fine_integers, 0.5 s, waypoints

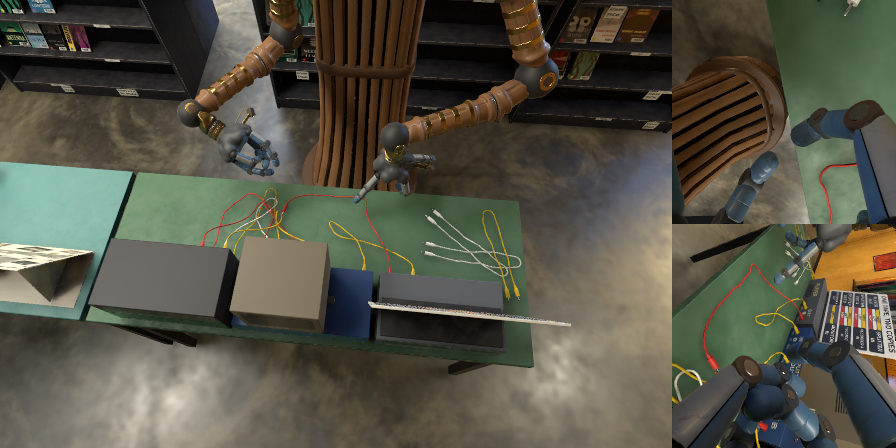R 440 -259 990, 33 85 -41, 86 -9 49, 0, tips 0 16 155, 18 0 179, 0 -24 111, -18 0 179. L 391 136 871, -10 10 -99, 83 55 -3, 26, tips 0 23 163, 146 0 158, 0 -22 163, -146 0 158. Base. Camera 1102 41 2061, -41 -7 -91, -10 99 -3
43972,-25939,98965,-15076,-18563,-14660,0,0,1574,15483,1752,-5,17908,-6,-2380,11116,-1756,5,17926,39078,13600,87134,-14248,-26475,-560,2591,0,2305,16268,14567,32,15775,-12,-2246,16300,-14577,-13,15783,0,0,0

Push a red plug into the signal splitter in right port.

43749,-26699,99015,-14848,-18434,-14706,0,0,1974,14983,1751,-59,17914,-7,-2571,11310,-1760,11,17924,38416,12885,83352,-14791,-25615,-1513,2617,0,2352,16297,14592,35,15753,-11,-2236,16304,-14585,-15,15802,1,-4,-1
